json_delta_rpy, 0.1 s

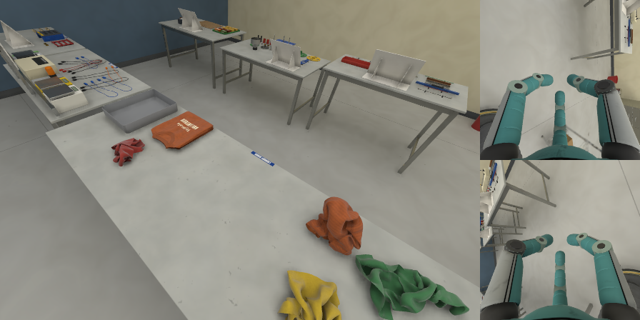R 505 -332 223, 74 0 -67, -67 0 -74, 27, tips 0 -21 146, 19 11 147, -18 11 147. L 503 336 222, 74 0 -67, 67 0 74, 27, tips 0 22 146, 18 -11 146, -18 -11 147. Base. Camera -184 1569 845, 70 6 -71, 14 -99 5

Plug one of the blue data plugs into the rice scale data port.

{"base": {"forward": 9.4, "left": 5.5, "turn_left": -0.1}}
